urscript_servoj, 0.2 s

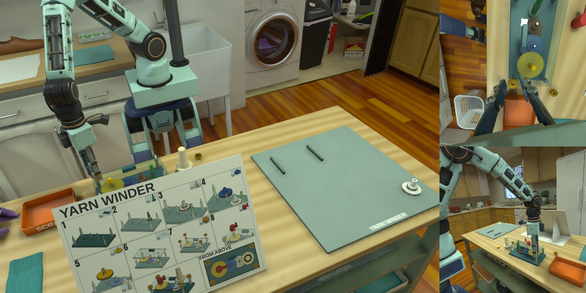R joints 65 38 37 104 -30 48 -125, 419 -293 88, 0 0 -100, 93 38 0, 35. Torso joints 381. Base. Camera 1272 -154 740, -75 25 -61, 36 93 -6
servoj([1.1345, 0.6651, 0.6435, 1.8225, -0.5282, 0.8302, -2.1854])
rq_move(190)
set_torso([0.381])
set_base([0.000, 0.000, 0.0000])

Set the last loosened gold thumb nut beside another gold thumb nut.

servoj([1.0471, 0.6306, 0.5225, 1.8214, -0.4246, 0.8019, -1.7771])
set_base([0.000, 0.000, 0.0001])
